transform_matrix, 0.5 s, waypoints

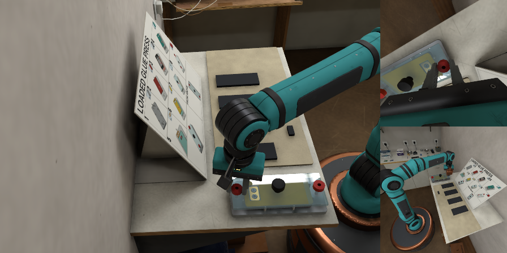R 476 451 53, 0 0 -100, 100 10 0, 26. Camera 380 974 832, 25 -64 -73, -95 -31 -5
matrix: -0.099 0.995 0.004 0.476 0.995 0.099 -0.001 0.451 -0.002 0.004 -1.000 0.053; gripper: 0.026

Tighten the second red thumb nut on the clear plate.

matrix: -0.084 0.996 0.002 0.475 0.996 0.084 -0.002 0.451 -0.003 0.002 -1.000 0.053; gripper: 0.041
